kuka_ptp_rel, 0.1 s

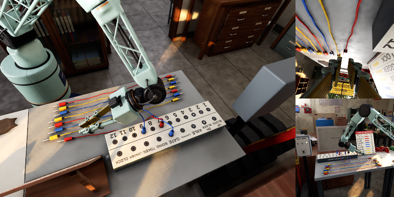R joints 51 50 95 -37 87 -23, 262 -610 78, -86 10 -50, -12 -99 0, 19. Torso joints 15. Base. Camera 361 -997 700, 27 56 -79, 93 -38 5

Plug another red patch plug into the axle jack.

PTP_REL {A1 0.21, A2 0.16, A3 0.53, A4 -0.22, A5 -0.59, A6 0.33}
